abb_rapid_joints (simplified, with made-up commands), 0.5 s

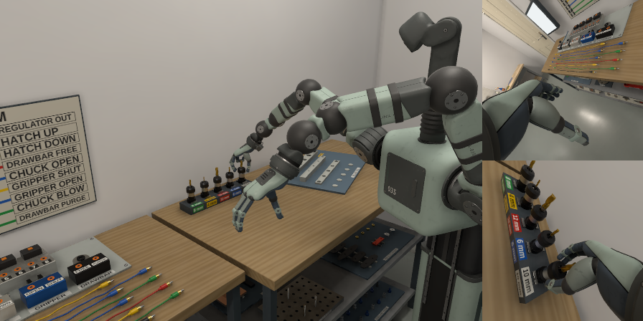R joints 148 51 -60 76 -30 -13 -22, 344 -711 950, 0 1 -100, 84 -54 0, 42, tips 12 12 105, 20 66 105, 5 66 105, -8 34 55. L joints 153 1 32 91 32 -26 0, 569 72 1155, 0 0 -100, -100 0 0, 81, tips 13 10 103, 18 -89 104, 3 -89 105, -11 -90 102. Torso joints 742. Base. Camera 848 796 1579, -30 -89 -35, -94 33 -3
T_ROB_R: MoveAbsJ [148.2,51.3,-60.1,76.0,-29.7,-12.6,-21.6], v10, fine, tool0;
T_ROB_R: g_MoveTo 41.6;
T_ROB_R: Set_thumb [12.4,11.7,104.7];
T_ROB_R: Set_index [20.0,65.9,105.3];
T_ROB_R: Set_middle [5.2,66.1,105.4];
T_ROB_R: Set_ring [-8.3,33.9,55.2];
T_ROB_L: MoveAbsJ [153.3,0.9,31.6,90.9,31.7,-25.6,-0.3], v10, fine, tool0;
T_ROB_L: g_MoveTo 80.6;
T_ROB_L: Set_thumb [12.6,10.3,103.3];
T_ROB_L: Set_index [17.7,-89.0,104.3];
T_ROB_L: Set_middle [3.4,-89.5,105.3];
T_ROB_L: Set_ring [-10.6,-90.1,102.1];
Set_torso [741.7];
Set_base [0.0,0.0,0.0];

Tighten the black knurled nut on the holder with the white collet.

T_ROB_R: MoveAbsJ [141.0,75.8,-35.3,37.3,-43.5,-55.8,-50.8], v400, fine, tool0;
T_ROB_R: g_MoveTo 30.1;
T_ROB_R: Set_thumb [12.6,17.5,104.8];
T_ROB_R: Set_index [20.0,61.1,105.4];
T_ROB_R: Set_middle [5.1,61.0,105.4];
T_ROB_R: Set_ring [-8.3,33.5,54.5];
T_ROB_L: MoveAbsJ [153.1,1.0,31.5,91.0,31.6,-25.3,-0.4], v10, fine, tool0;
Set_torso [742.6];
